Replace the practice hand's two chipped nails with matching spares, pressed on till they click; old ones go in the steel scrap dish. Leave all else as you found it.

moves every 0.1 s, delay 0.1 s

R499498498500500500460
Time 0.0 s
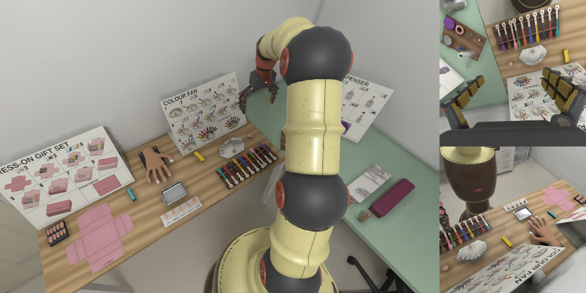C554 R541670424500600500407500464132e539554329

R497498497500500500460
R492499495500500500460
R482499488
R470499481501498500500
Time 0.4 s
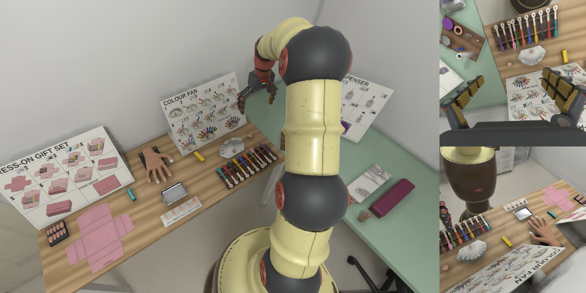C554 R538671423500600500406500465132e538554329

R460500474501494500460
R453501470501490501460
R451501469502485501460
R450501469503481501460
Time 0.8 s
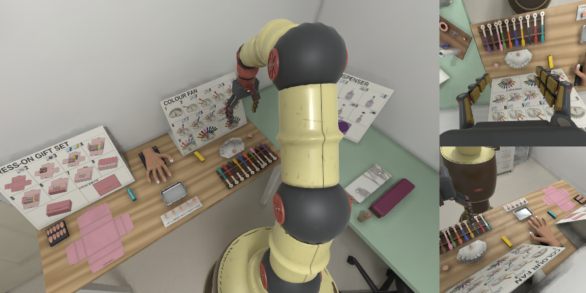C554 R521671412500600502411501454104e532550322

R450502469503477501460
R450501469503474501460
R451502469504471501460
R451501469505469501460
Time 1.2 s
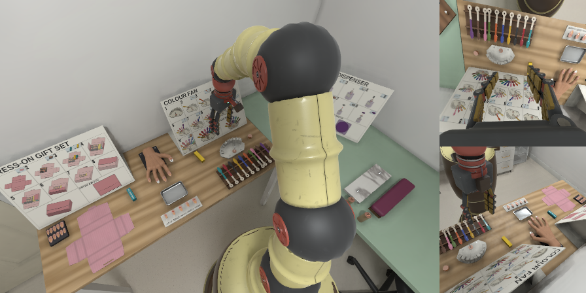C554 R499673400498600507433504426067e525545312

R451501469505468500500
R451501469505467500500
R451501470505468499500
R451501470505469499500
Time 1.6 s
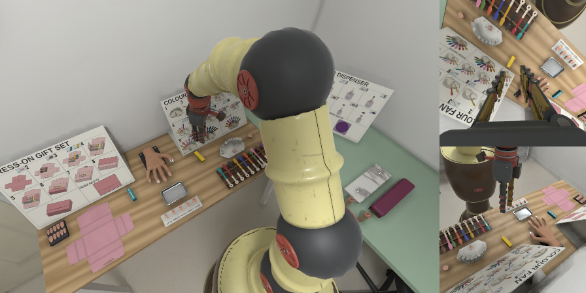C554 R477674387495599513475512404032e519542303

R451502470505470499500
R451501470506472498500
R452501470505475498500
R452502469504478498500
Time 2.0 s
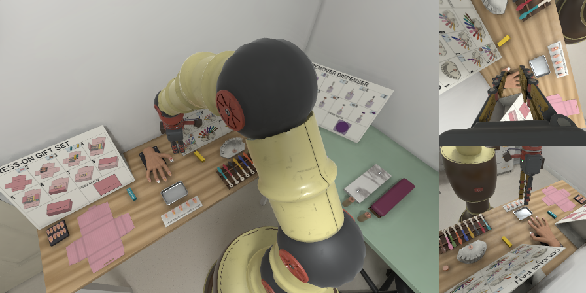C554 R455675374492598519518520404032e512542296

R452502470503483499500
R453501471503487500500
R461500475502492500500
R471500481500496500500
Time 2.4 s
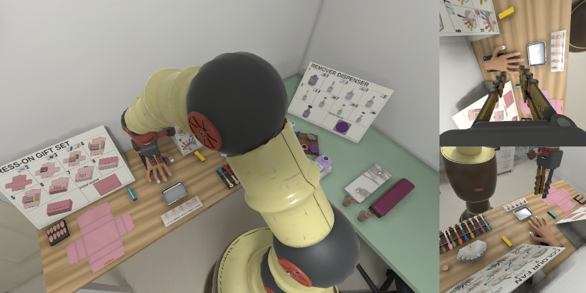C554 R435676362490597522541524412032e504543292

R482500488
R491499494
R497498498
R500498499
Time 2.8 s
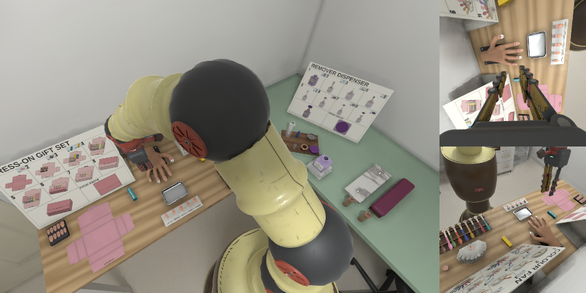C554 R427677357490597522543524413032e500544291

hold
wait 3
R502498499
R503497499
R503496499
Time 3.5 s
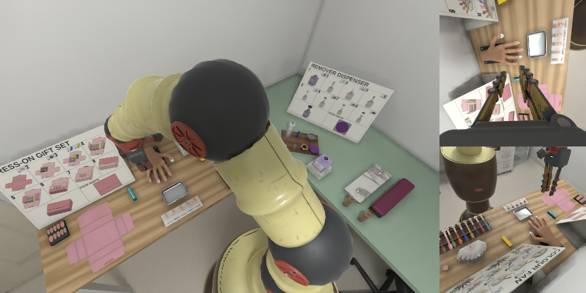C554 R427677357490597522543524413032e500544291

hold
hold
hold
R502500500
R502504499e496506503
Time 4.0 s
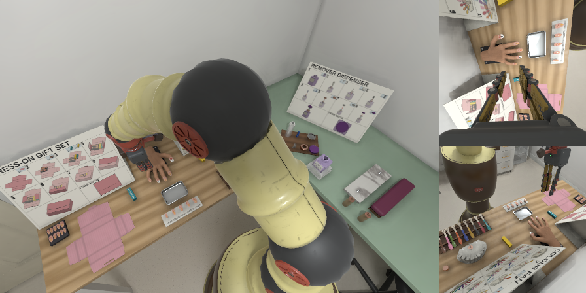C554 R427676357490597522543524413032e500544291

R502510499e496513502
R501517499e496519503
R501522500e495522504
R501520500e495521503
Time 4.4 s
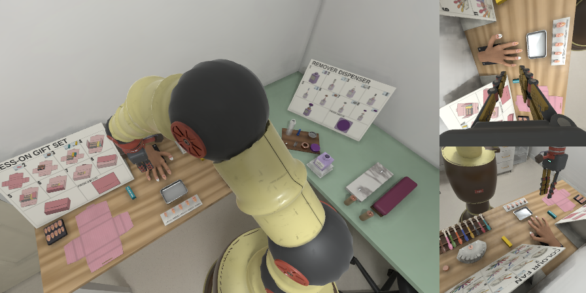C554 R427678357490597521543524413032e500544292

R501516499e497519502
R501513499e498518501
R502515499e497519502
R502515500e497519502
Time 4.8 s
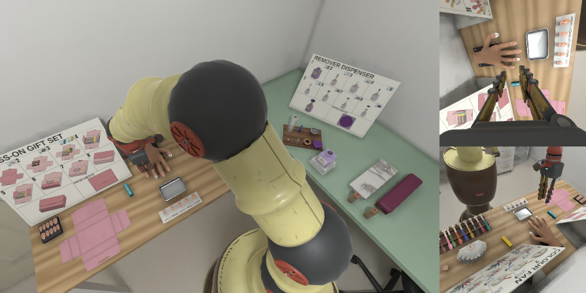C554 R427678357490597522543524413032e499544292

R501515500e497519502
R501515500e497519502
R501515499e497519502
R501516499e497519502
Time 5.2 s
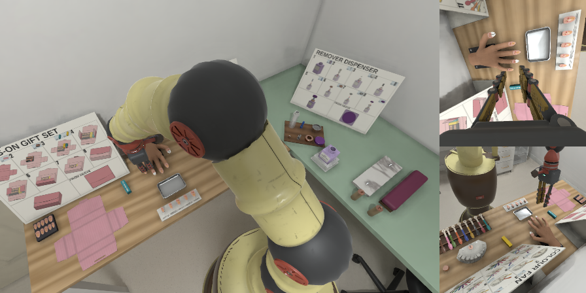C554 R427679357490597522543524413032e499544292

R501515499e497519502
R502515499e497519502
R502515500e497518502
R501514500e497518502
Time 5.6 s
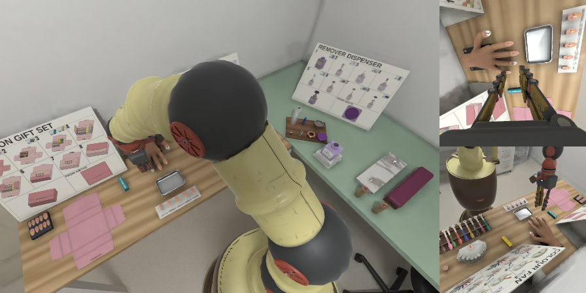C554 R427679357490597522543524413032e499544292

R501514500e497518502
R501514499e497518502
R501511499e499516501
R501505499e500513500
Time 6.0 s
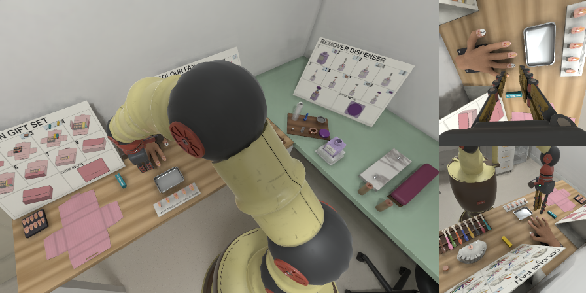C554 R427679357490597522543524413032e499544292

hold
hold
hold
hold
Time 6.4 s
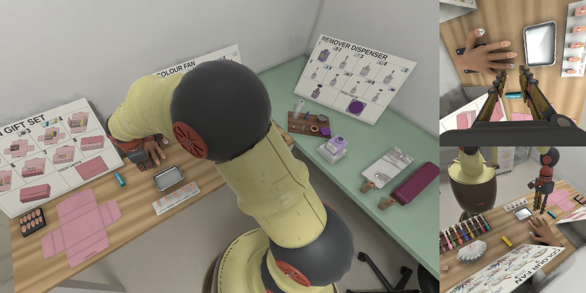C554 R427677357490597522543524413032e500544291

R501505503
R501511506
R500518507
R499520508501501501500
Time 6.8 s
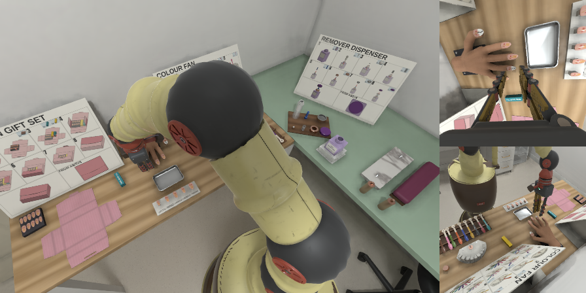C554 R427681359490597521543524413032e498546293

R500515505
R501507502
R502502499
hold
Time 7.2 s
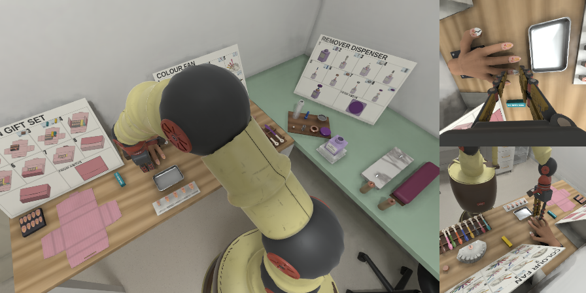C554 R426686361489597523542525413032e495549296

hold
R502502499499500499486
R502502499
hold
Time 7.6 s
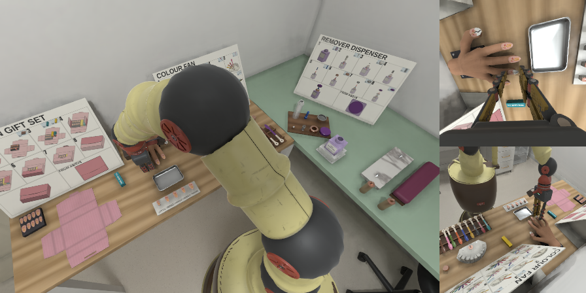C554 R426686361489597523542525413032e495549296

hold
hold
hold
hold
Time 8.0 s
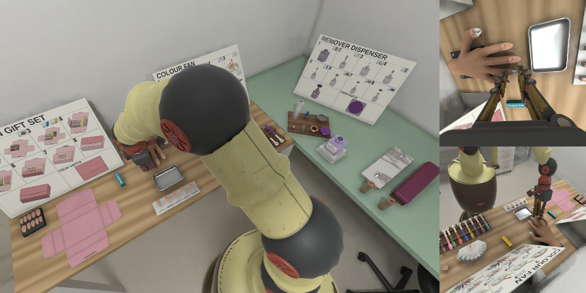C554 R426686361490597523542525413025e495549296

hold
R501500499
R501498499
R501495499
R502492499
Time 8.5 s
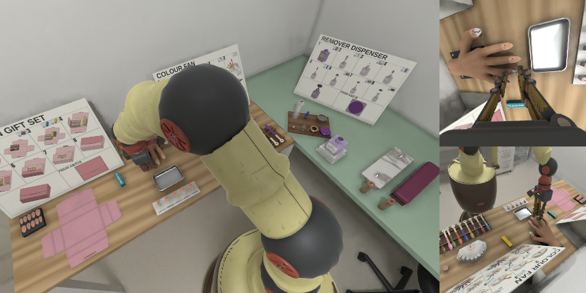C554 R427686361490597522542524412025e495549296

R502486498
R505483496500499500500
R517482487496497498500
R529485477491494495500
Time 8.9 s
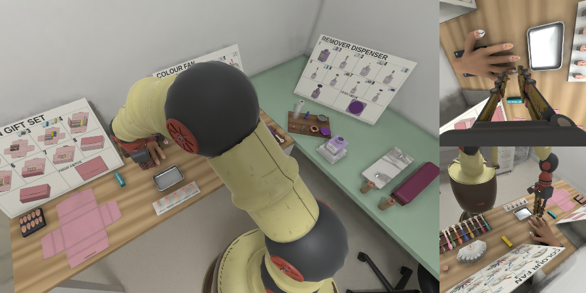C554 R428681360490597521543523413025e498547294

R535498472487492493500
R534513473486492492500
R522523482489494494500
R510523492494497497500
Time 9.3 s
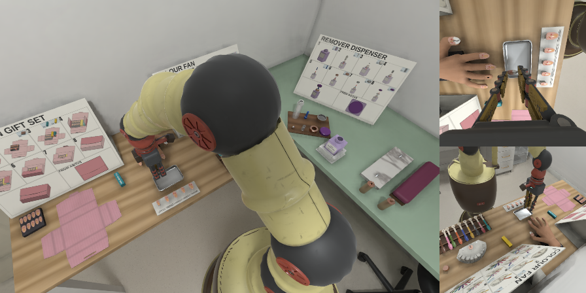C554 R441682349498600504553504416025e502544293

R504516498
R502506499
R502500499
hold
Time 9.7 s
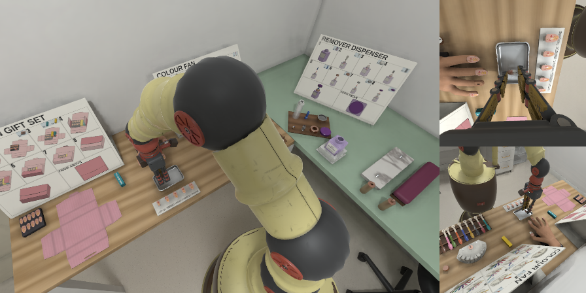C554 R443688348500600500555500416025e500547296

hold
hold
hold
R501504499
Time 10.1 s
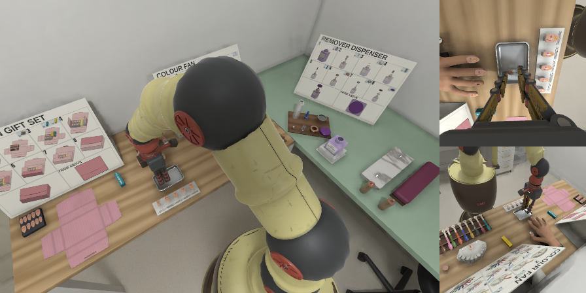C554 R443688348500600500555500416025e500547296

R501510498500501500500
R501510498
R501506499500500500515
R502502500500500500507
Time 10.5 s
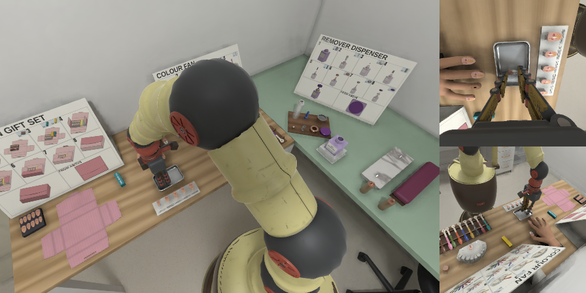C554 R443692347500600500554500416025e498548298

R502500500
hold
hold
hold
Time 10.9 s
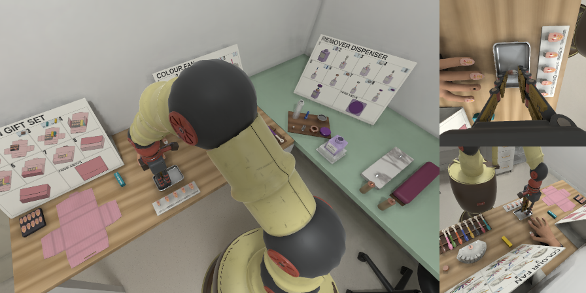C554 R443693348500600500554500416028e498549298

hold
hold
hold
R501494499
R501487499
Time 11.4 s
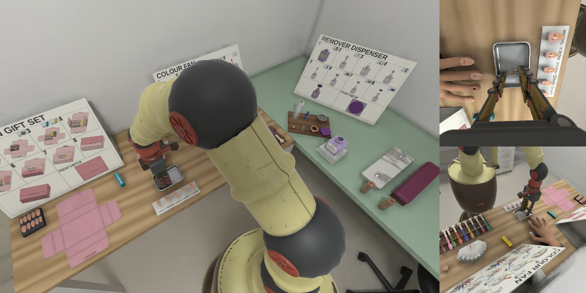C554 R443693348500600500554500416032e498549298

R502475496502501501500
R504466490504502502500
R508466474508505504500
R513474460511508505500
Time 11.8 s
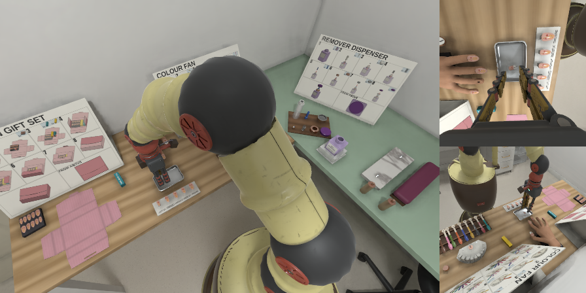C554 R443684345498600503553504415032e503544292

R514489453511508506500
R513503456510507506500
R508514471506504504500
R504517487502502502500
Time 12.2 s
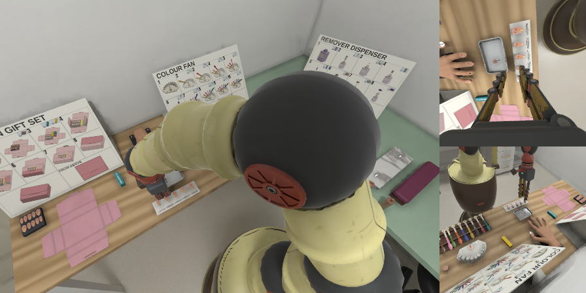C554 R448679328491597521542522412032e517537275

R501514497
R501507499
R501501499
hold
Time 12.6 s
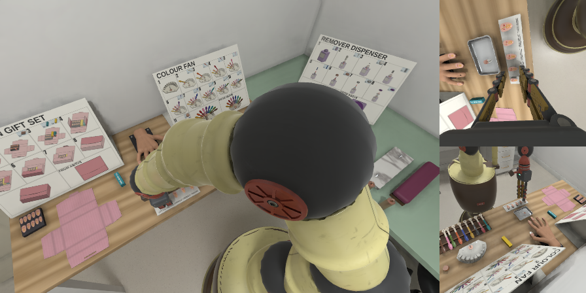C554 R449685324490597523540525412032e516539275

hold
hold
hold
R501498500
R501498500
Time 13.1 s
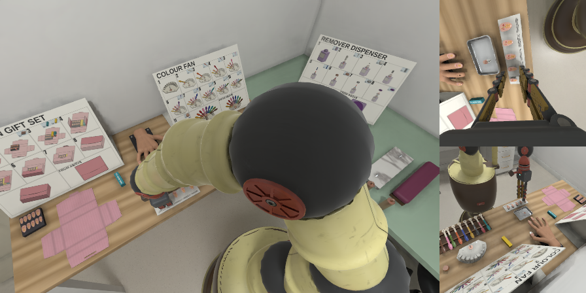C554 R449685325490597522540525412032e515539275

R501498500
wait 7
R500502500
R500506501
R500510503
R500512503
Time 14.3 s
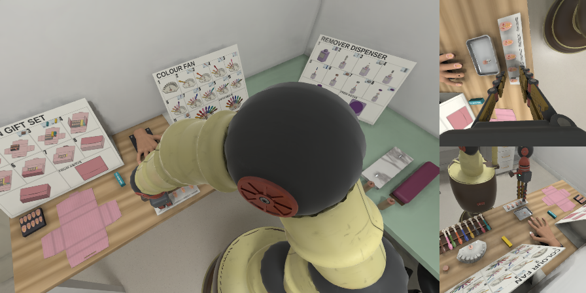C554 R448687325490597522540524412032e514539276

R500509502
R500504501
R501500500
hold
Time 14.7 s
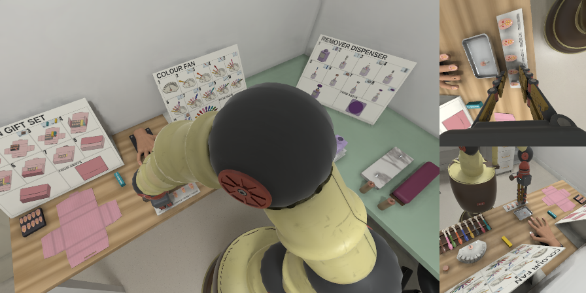C554 R448691326490597522540524412032e511541278

hold
R501499500500501500486
hold
R501498499500500500500
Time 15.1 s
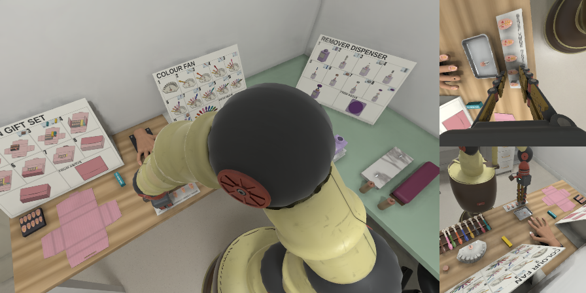C554 R448691326490597522540525411032e510541278

hold
hold
hold
hold
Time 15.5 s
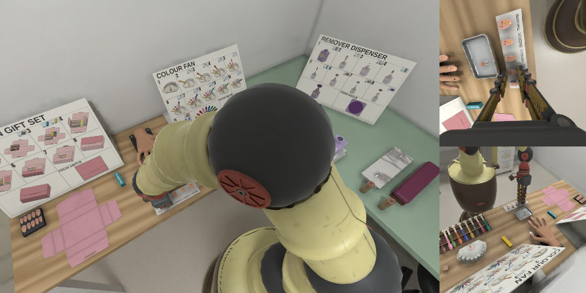C554 R448691326490597522540524411025e510541278

R501499500500500500492
hold
hold
R501496500
R501493499
